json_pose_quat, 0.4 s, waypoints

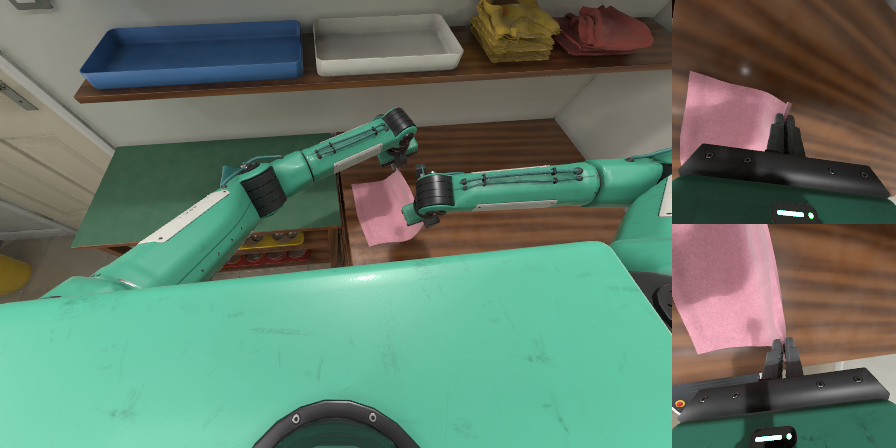R 402 -294 879, 21 -25 -94, 14 -95 29, 5. L 608 -265 878, 22 -26 -94, 15 -94 29, 3. Base. Camera 118 -10 1468, 44 -5 -90, -11 -99 0
{"right": {"position": [0.402, -0.294, 0.879], "rotation": [0.138, 0.982, 0.087, 0.097], "gripper": 0.005}, "left": {"position": [0.608, -0.265, 0.878], "rotation": [0.140, 0.981, 0.090, 0.099], "gripper": 0.003}, "base": [0.000, 0.000, 0.000]}

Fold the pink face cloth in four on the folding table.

{"right": {"position": [0.401, -0.271, 0.877], "rotation": [0.164, 0.978, 0.085, 0.093], "gripper": 0.007}, "left": {"position": [0.606, -0.241, 0.876], "rotation": [0.163, 0.979, 0.083, 0.093], "gripper": 0.000}}
